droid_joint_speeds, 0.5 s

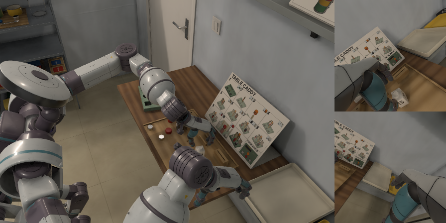R joints 113 75 -39 105 80 -95 24, 675 -497 337, 0 0 -100, 100 0 0, 119, tips 21 -14 152, 30 130 154, 6 130 155. L joints 135 23 -95 103 57 -77 81, 792 -89 115, 7 0 -100, -99 8 -7, 56, tips 21 -20 153, 34 -96 155, 9 -96 154. Torso joints 282. Camera 386 -908 1122, 21 71 -67, 96 -28 0

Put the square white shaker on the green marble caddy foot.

[0.00, 0.00, 0.00, 0.00, 0.00, 0.00, 0.00, 0.00, 0.000, 0.000, 0.000, 0.000, 0.000, 0.000, 0.000, 0.000, 0.000, -0.09, -0.01, -0.09, -0.01, -0.12, 0.07, 0.07, 0.53, 0.000, 0.000, 0.000, 0.000, 0.000, 0.000, 0.000, 0.000, 0.000, 0.001]
